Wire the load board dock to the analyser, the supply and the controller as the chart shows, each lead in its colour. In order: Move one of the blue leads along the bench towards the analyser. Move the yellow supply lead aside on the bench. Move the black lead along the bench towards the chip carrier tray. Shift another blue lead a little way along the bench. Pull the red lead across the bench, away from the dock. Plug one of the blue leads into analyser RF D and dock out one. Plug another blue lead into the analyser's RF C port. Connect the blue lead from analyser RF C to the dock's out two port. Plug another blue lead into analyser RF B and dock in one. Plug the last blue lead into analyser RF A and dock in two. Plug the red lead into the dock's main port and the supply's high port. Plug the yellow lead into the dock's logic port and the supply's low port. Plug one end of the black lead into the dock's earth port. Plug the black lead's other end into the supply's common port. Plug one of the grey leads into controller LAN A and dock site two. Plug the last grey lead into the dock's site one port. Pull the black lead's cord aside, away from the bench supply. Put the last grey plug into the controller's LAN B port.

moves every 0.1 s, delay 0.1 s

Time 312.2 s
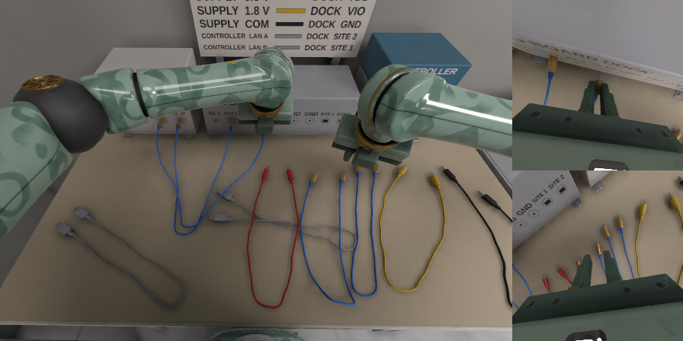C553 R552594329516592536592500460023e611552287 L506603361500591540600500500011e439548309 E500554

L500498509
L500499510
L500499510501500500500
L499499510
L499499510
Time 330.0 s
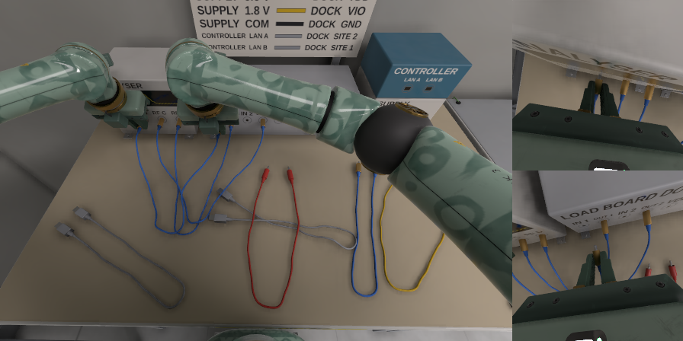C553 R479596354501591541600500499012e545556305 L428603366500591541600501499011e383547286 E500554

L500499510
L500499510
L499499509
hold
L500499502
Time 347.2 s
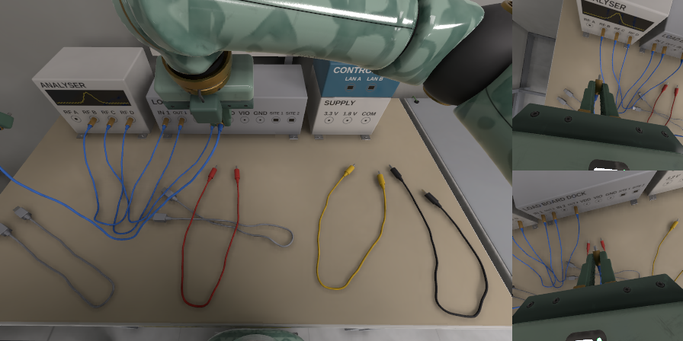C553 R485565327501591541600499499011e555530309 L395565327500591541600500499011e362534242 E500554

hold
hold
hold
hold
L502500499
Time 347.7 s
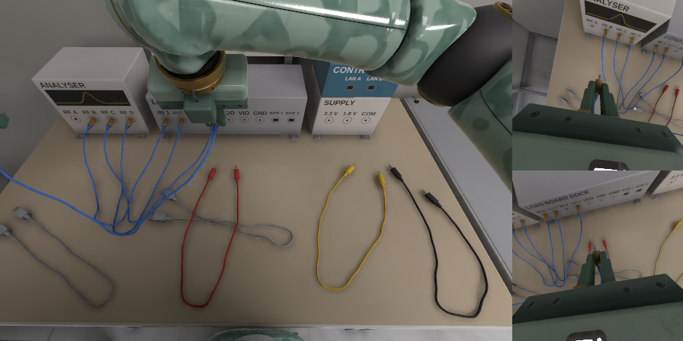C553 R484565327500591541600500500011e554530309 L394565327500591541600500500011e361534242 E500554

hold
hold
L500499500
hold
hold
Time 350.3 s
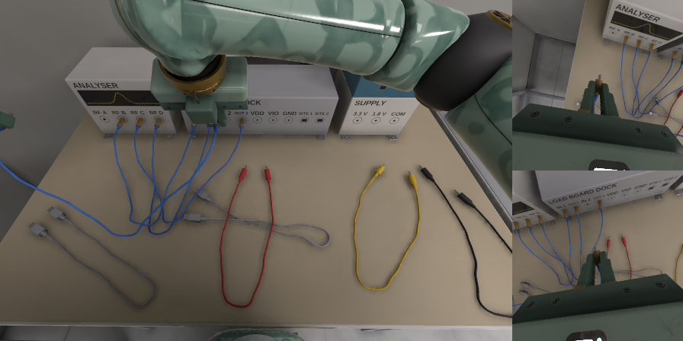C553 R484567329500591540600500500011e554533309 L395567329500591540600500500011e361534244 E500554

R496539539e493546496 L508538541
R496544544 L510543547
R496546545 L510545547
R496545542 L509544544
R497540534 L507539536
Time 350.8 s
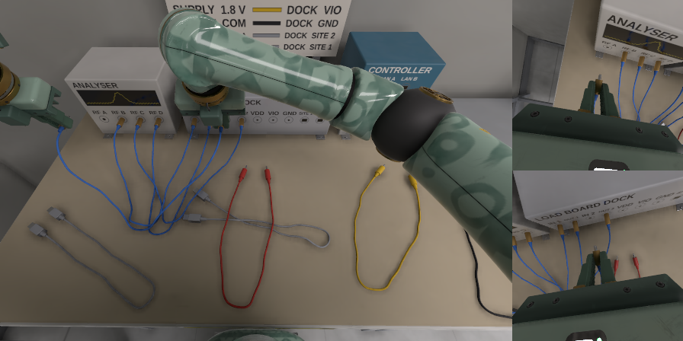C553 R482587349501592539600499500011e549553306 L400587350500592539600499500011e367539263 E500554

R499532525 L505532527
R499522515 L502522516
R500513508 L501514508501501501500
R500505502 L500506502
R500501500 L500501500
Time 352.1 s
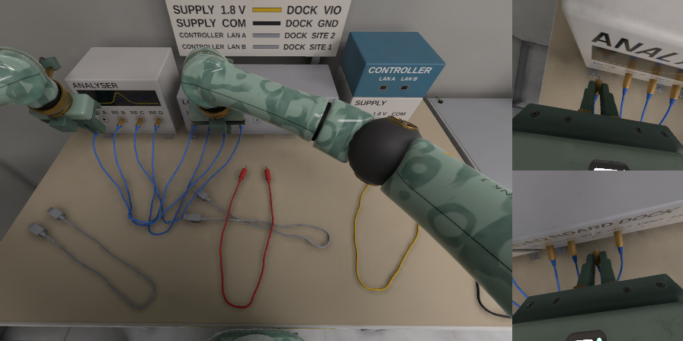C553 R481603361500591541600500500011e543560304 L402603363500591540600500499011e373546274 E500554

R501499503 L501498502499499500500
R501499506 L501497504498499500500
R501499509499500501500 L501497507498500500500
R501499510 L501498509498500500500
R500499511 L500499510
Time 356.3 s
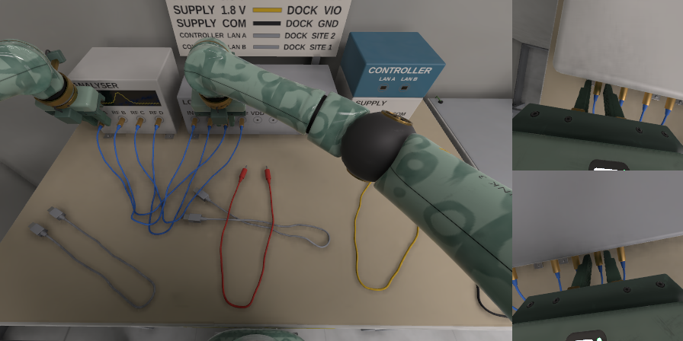C553 R482602368499592540600501500023e540558304 L402603369500591540600500499023e377546278 E500554

R503488492 L503486491
R507482488 L508482488
R517481483 L518482485500502500500
R528484478499499499500 L530484482500503500500
R540489473499498499500 L545490480500504500500
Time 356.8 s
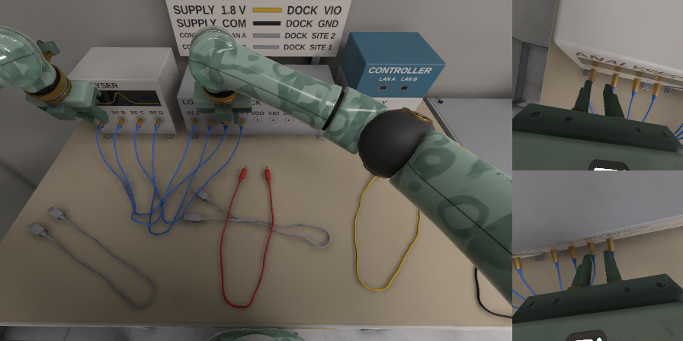C553 R487595362499591540600501500023e547558305 L407595363501592540600500498023e375543275 E500554

R550495470499498500500 L555497479499505500500
R556500468499498500500 L561502478499506500500
R559501468499497499500 L563503477500507500500
R559502467499497499500 L563503477500507500500
R558502467499497499500 L563503478500506499500e522499525
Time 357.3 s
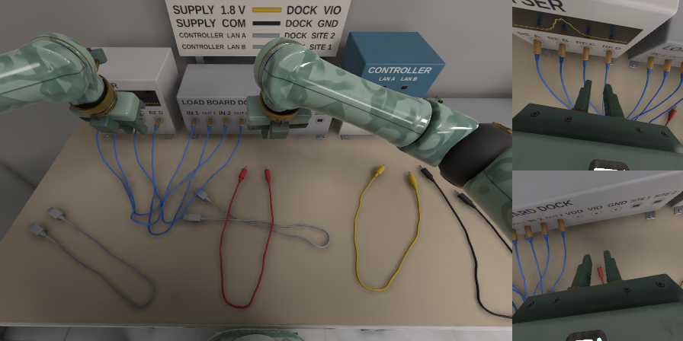C553 R513593345497591541600500505023e577562303 L436594351504592540599501488023e378543280 E500554

R555502469 L564503478499506499500
R548502473498498499500 L563503477499507500500
R536501479 L561503477500507500500
R524501485499499500500 L561503478500506500500
R514501492 L558507479500506500500
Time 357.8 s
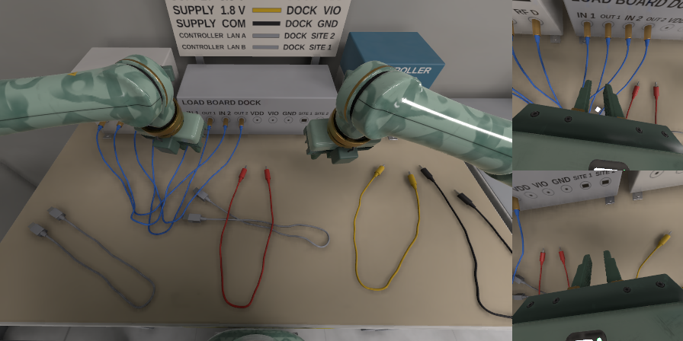C553 R537594332497591540600500509023e604562290 L469596339509592539597500477023e392543294 E500554

R506501497 L552511482500505499500
R501500499 L540516485500504499500
L527518489
L516517493
L509514496
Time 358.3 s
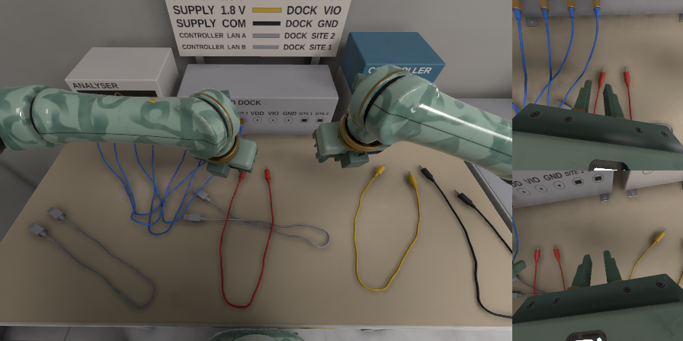C553 R539594330496592540600500509023e607561288 L491604331511592538596500470023e411547304 E500554

L504508498
L501503499500501500500
hold
hold
L500504503
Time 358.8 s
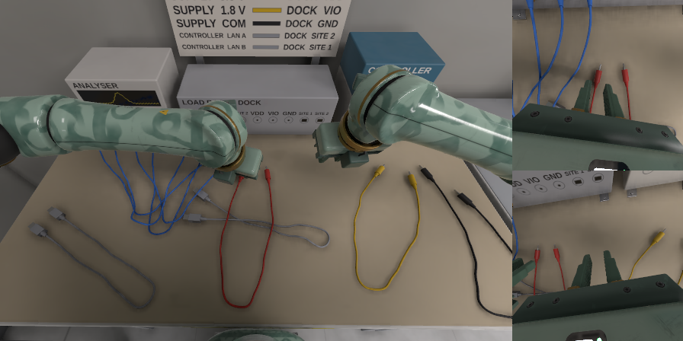C553 R539594330496592540600500509023e607561288 L492607330512592538595500470023e413550304 E500554

L501509506
L502514509501500499500
L502516510501501499500
L502514508
L502510504
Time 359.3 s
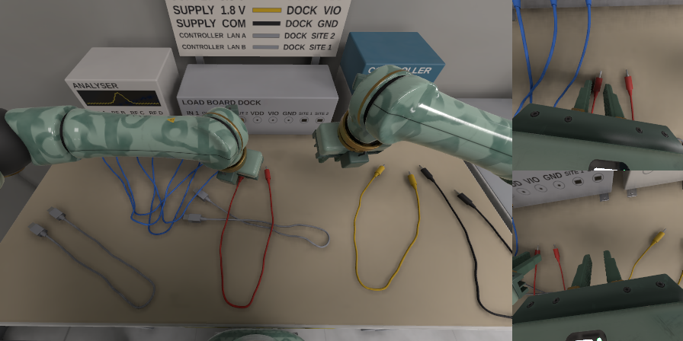C553 R539594330496592540600500509023e607561288 L493613335513591538595500469023e414554304 E500554

L501505502
hold
hold
L500500499500500500477
hold
hold
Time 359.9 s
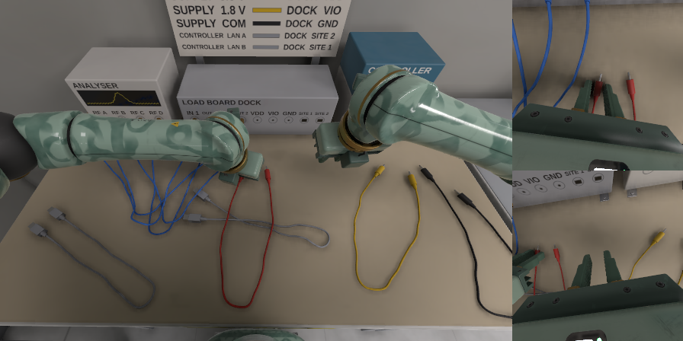C553 R539594330496592540600500509023e607561288 L494615335513591539595500469014e415556304 E500554

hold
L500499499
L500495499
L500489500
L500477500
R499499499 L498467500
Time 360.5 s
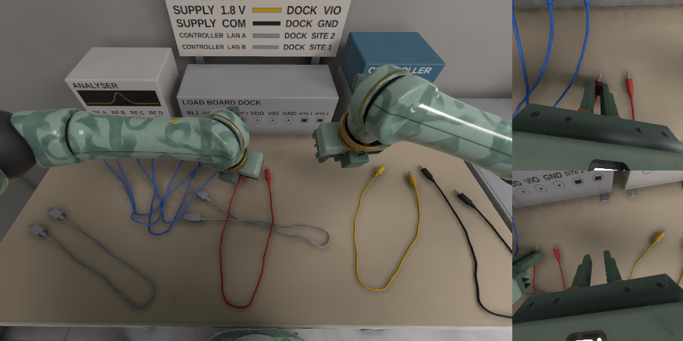C553 R539594330496592540600500509023e607561288 L494613335513591539595500469011e415555304 E500554

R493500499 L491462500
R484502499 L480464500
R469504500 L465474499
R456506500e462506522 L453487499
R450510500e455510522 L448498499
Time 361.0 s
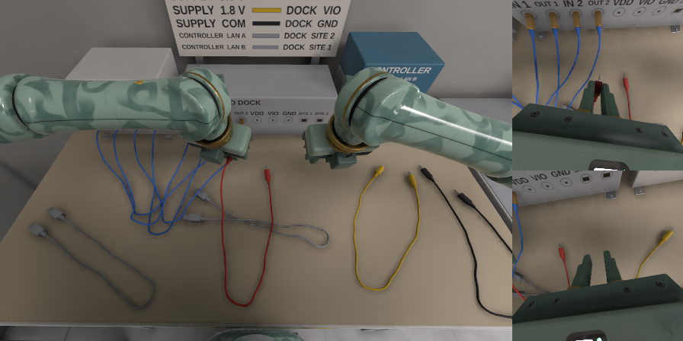C553 R534595330496592540600500509023e602562292 L488597335513591539595500469013e406544302 E500554

R452515499501499500500e456513516 L451504499
R461520499501499500500e464515508 L463505499
R473520499e475515502 L478503499
R485517499e486513498 L490501499
R493512499
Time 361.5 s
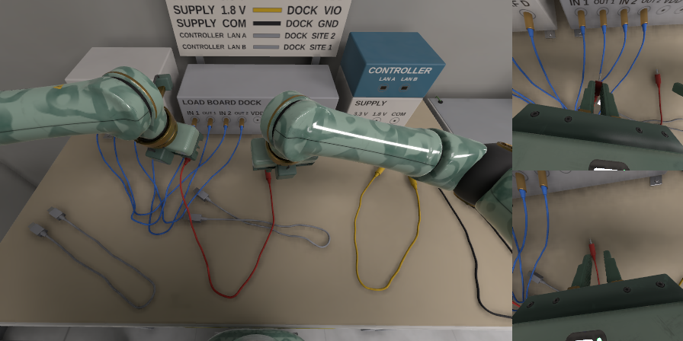C553 R512602331497592540600499510023e582568299 L466597335513591539595500469011e389545291 E500554

R498506499
L500500499
hold
hold
R500504502
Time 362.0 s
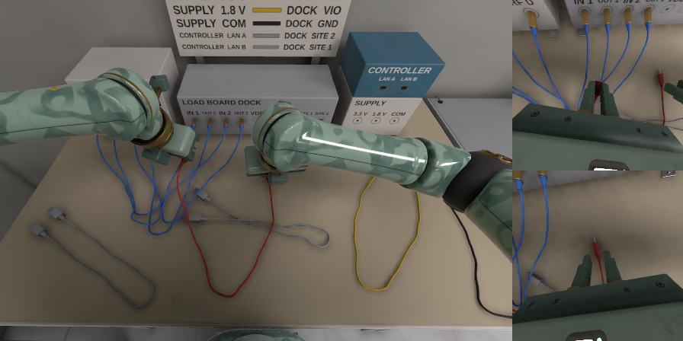C553 R509607331496592540600500510023e580571298 L464597335513591539595500469011e388545290 E500554

R499509505
R499514507
R499517508
R499515507
R499509504
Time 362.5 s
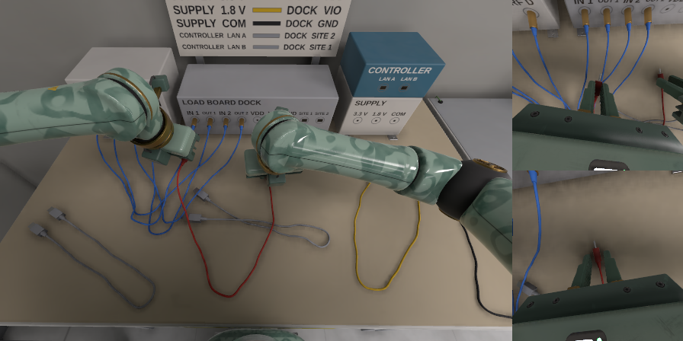C553 R508613334496592540600500510023e579574296 L464597335513591539595500469011e388545290 E500554

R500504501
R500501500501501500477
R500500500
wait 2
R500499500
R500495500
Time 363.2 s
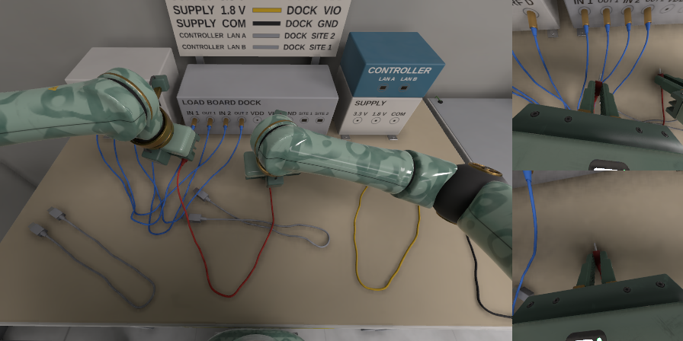C553 R508615335497591541600500509012e579575296 L464597335513591539595500469011e388545290 E500554

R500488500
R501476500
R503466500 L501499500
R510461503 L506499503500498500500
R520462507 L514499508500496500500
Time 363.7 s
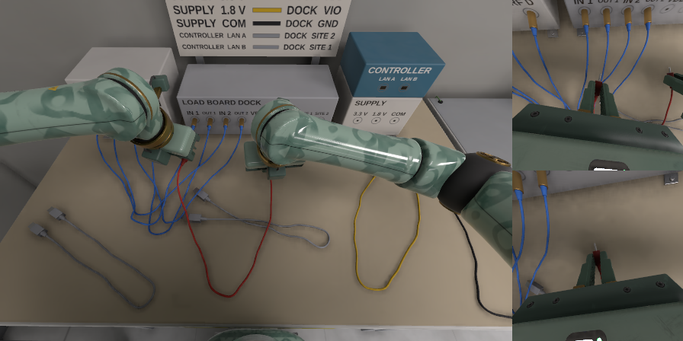C553 R509606335496591541600500509012e579570298 L464597335513591539595500469011e388545290 E500554

R535473513499502500500 L527499515500494500500
R548484518499503500500e536492489 L539499522500491500500
R558495521500503500500e541501481 L549498527501489500500
R563501522500503500500e542503476 L555498531501487500500
R565503522500503500500e540502474 L554501531501488500500
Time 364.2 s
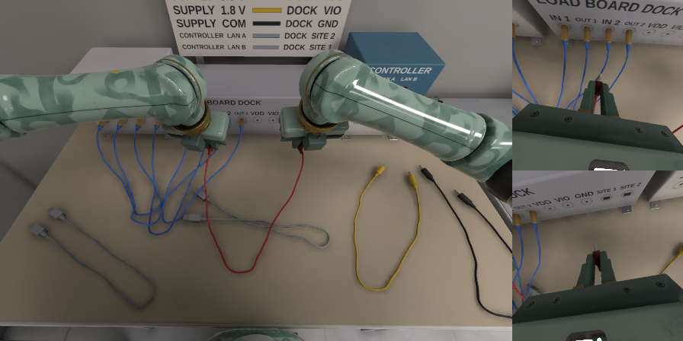C553 R528594342497591540600500506012e594563295 L480597344508592539598500482011e405544302 E500553

R565503522500503500500 L549504529501489500500
R560506522500503500500 L536508524502492500500
R554509521501503499500 L524511519502494499500
R540513518 L511512512501497499500
R527514515501502500500 L503510507
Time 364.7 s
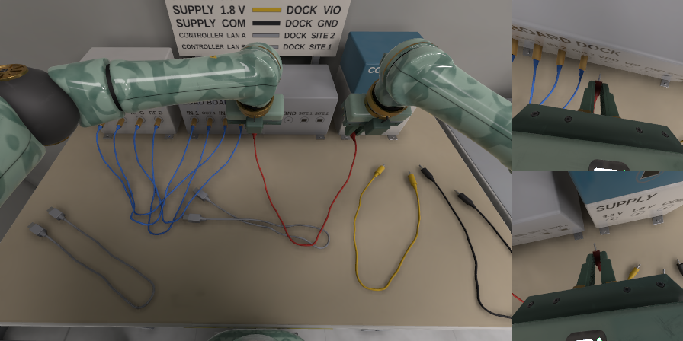C553 R560597353499592540600500501012e611564283 L502600358500591540600500499011e433546309 E500554

R513513510500501500500 L500506503
R505511505
R500506502
R499501500
hold
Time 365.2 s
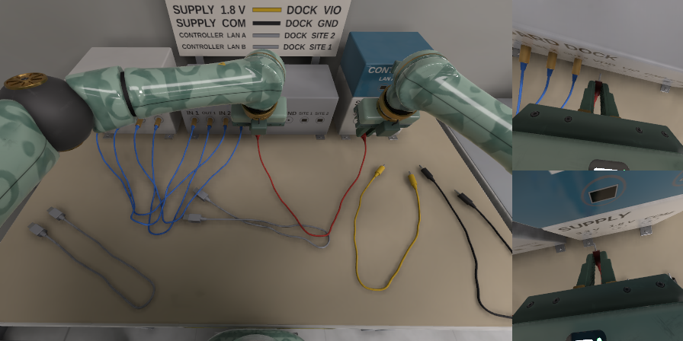C553 R568603358500592540600500500012e612566281 L503603359500591541600500500011e435548309 E500554

hold
R500498503497500500500 L499499502498500500500
R499497506495500500500 L499498505495500500500
R498497507494500500500 L499497508494500500500
R498497507495500500500 L500497510494501500500
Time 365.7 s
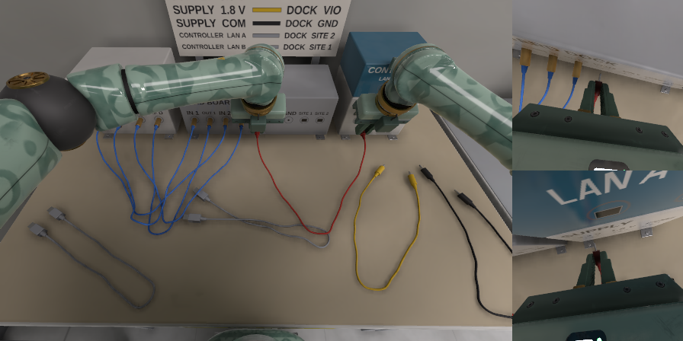C553 R568603360500593536600500500012e611565283 L503603361500593536600500500011e436547309 E500554

R499497508 L500498510
R499499509 L499499509499500500500
R500500509 L499499510
R500498512 L499499512
R500498512 L499499511
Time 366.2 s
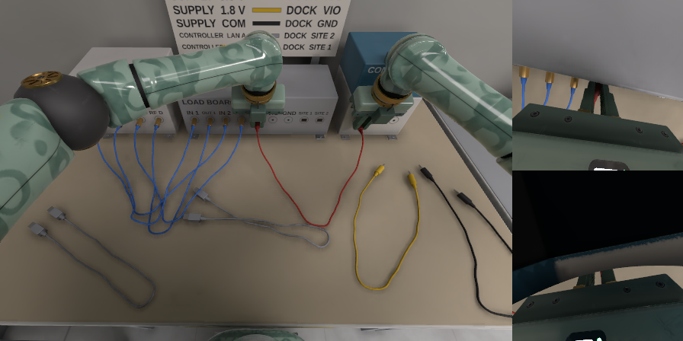C553 R568602365500595532600500500012e606564288 L503603366501595531600500499011e441547310 E500554

R499498512 L499499512
R500498511 L499499510
R500498509 L499499507
R500498504 L499499503
R500498500 L499499499
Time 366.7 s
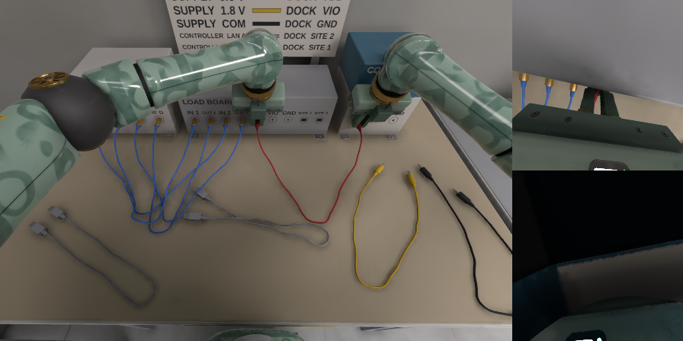C553 R567602366500594533600500499012e605564289 L503603367500595531600500499011e443548310 E500554

R500498499 L499499498
hold
L498499499
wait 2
R499498502499500500500
R500498504
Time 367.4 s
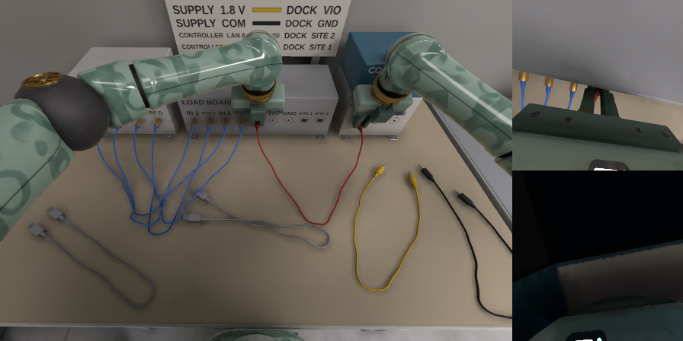C553 R567602365500594533600500500012e606564287 L503603366501595532600499499011e441547309 E500554

R500498507
R500498509498499500500
R500498510
R500498509
R501498504
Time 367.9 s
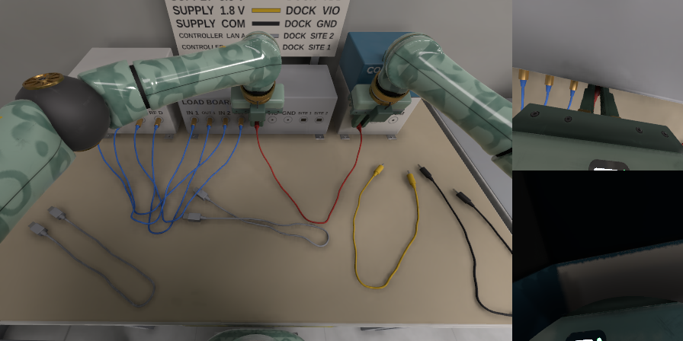C553 R567602366500594533600500500012e605564289 L502603367501595533600499499011e441548310 E500554

R500498500
R500498499
hold
hold
R499499500500500500500
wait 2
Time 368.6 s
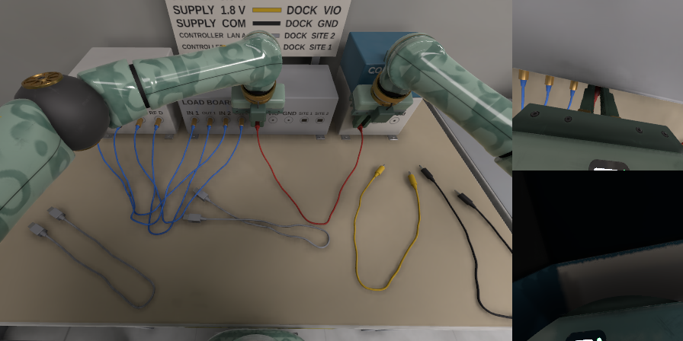C553 R568602365500594534600500499012e606564288 L503603366501595532600499499011e441547309 E500554

hold
R500499499500500500511
hold
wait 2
R500500500502500500500
R500500500503500500500
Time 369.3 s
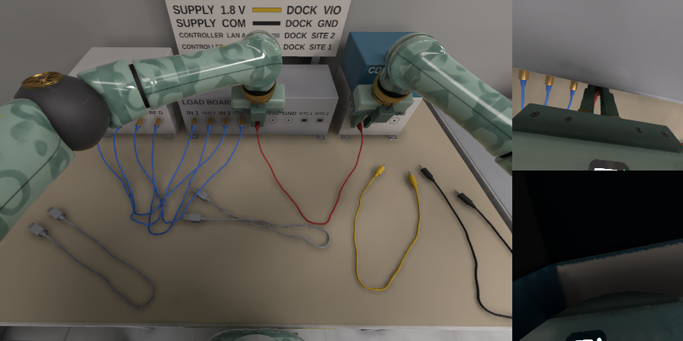C553 R568602365500594534600500499023e606564287 L503603366501595532600499499011e441547309 E500554

R500500499505500500500
R500500499507500501500
R500500499506500500500
hold
hold
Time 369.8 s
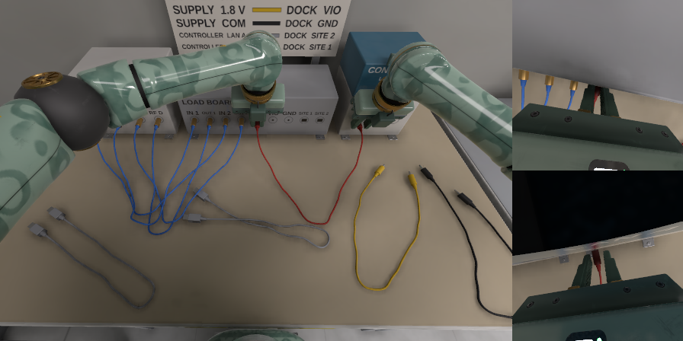C553 R568603365500591542600500499023e608566284 L503603366501595532600499499011e441547309 E500554

hold
R499499500500500500478
hold
hold
hold
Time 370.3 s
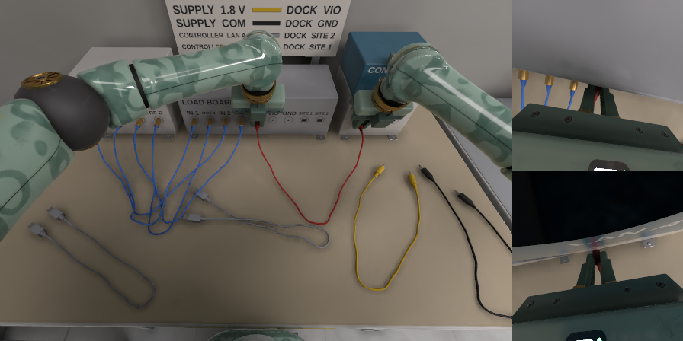C553 R568603365500591542600500499012e608566284 L503603366501595532600499499011e441547309 E500554

R500499501
R500499503499500500500
R500498506498500500500
R500498509498500500500
R500498509499500500500
R501499509
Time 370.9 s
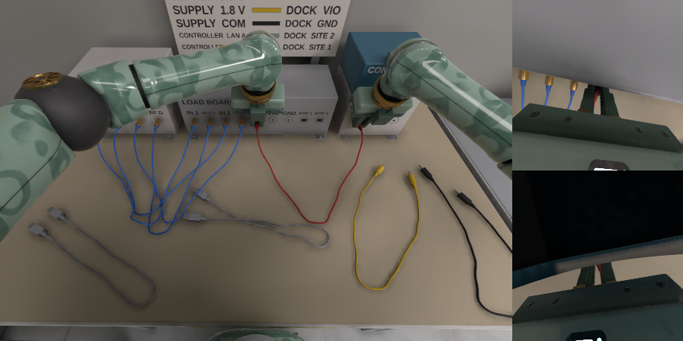C553 R567602366500592538600500500012e607565287 L503603366501595532600499499011e441548310 E500554

R501499506
R501499500
R501499498
R500499498
R500499498
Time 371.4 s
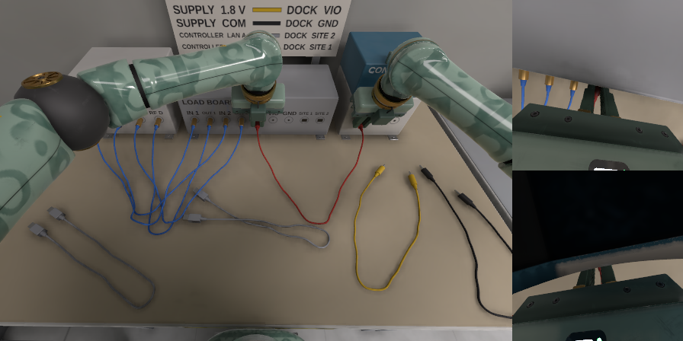C553 R568602365500592539600500500012e607565285 L503603366501595532600499499011e441547309 E500554

hold
hold
R500499499 L500499499500500500500
hold
R500499499
hold
R500499499500500500511 L500499499500500500511
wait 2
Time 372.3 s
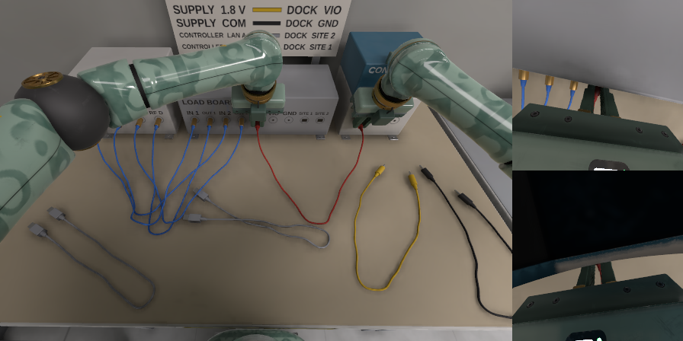C553 R568602365500592539600500500022e608565285 L503603366501595532600499499014e441547309 E500554

hold
R500498499 L500498499
R500493497 L499494498
R501487492 L501488495501501501500
R505482487 L505483491501503501500
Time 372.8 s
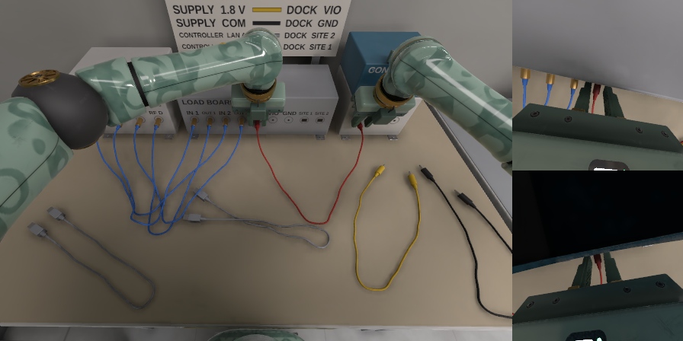C553 R568601364500592539600500500023e608565285 L503601365501595532600499499022e440547309 E500554

R511481479500501500500 L514482486501508500500
R519483470500503500500 L527485482502516500500
R525488463500504500500 L540492478503524500500
R530495461501504500500 L552499475503531499500
R528500464500504500500 L556505475503533499500
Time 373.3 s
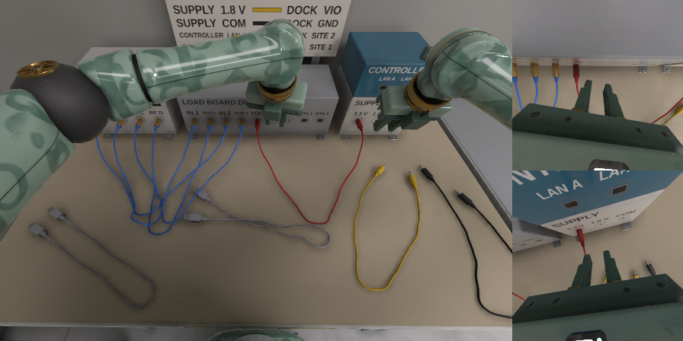C553 R576593350501592540600500496023e619560277 L516595356510593534596500472022e442544309 E500554

R521501473500503500500 L552507477504531498500
R512501484 L542505482503526498500
R505501493499501499500 L530503487502519498500
L518502493501511499500
L508501497
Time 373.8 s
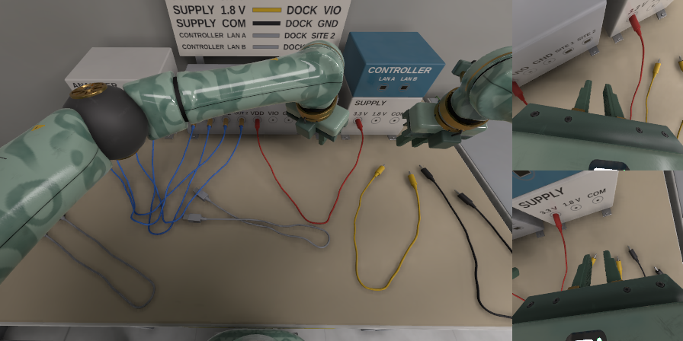C553 R584593341504592540600500492023e628556264 L538597347527591530573501432022e453550307 E500554

R500499499
hold
hold
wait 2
R500500500 L499500500
hold
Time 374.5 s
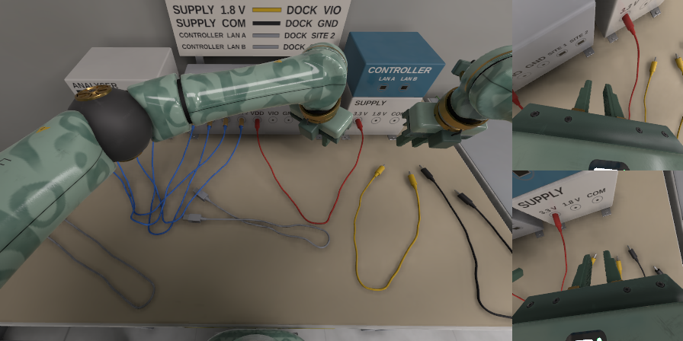C553 R584593340504592540600499492023e627556265 L539597346528591530572501430022e454550307 E500554

hold
hold
B500499501
B497494501
B493485501
L501499498 B489477500
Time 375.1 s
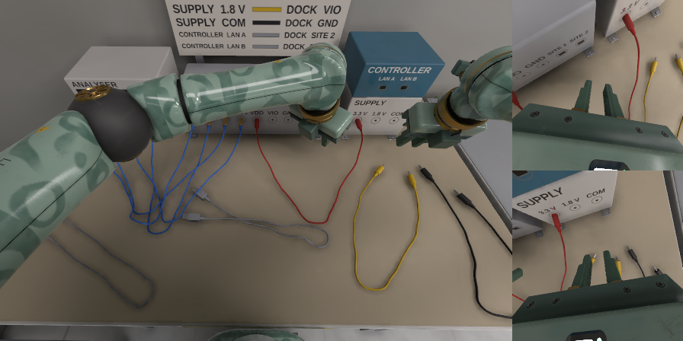C554 R584593340504592540600499492023e628556264 L539598346528591530572501431022e455550307 E500554

B486470500
B484465501
B483463502
B483462502
B484464501
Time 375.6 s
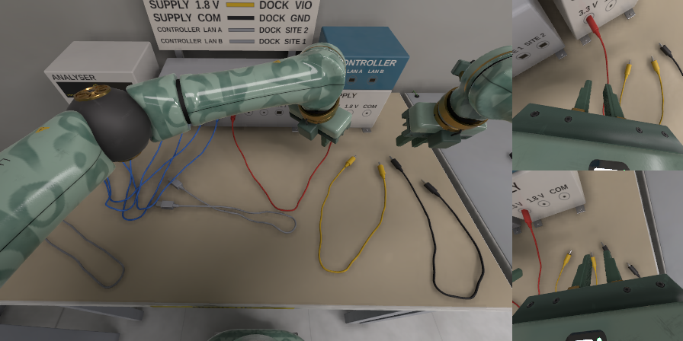C553 R584594341504592540600499492023e625556266 L539598346528591530572501431022e452551308 E500554

B485468501
B488474500
B492483500
B496492500
R497499501500500500500
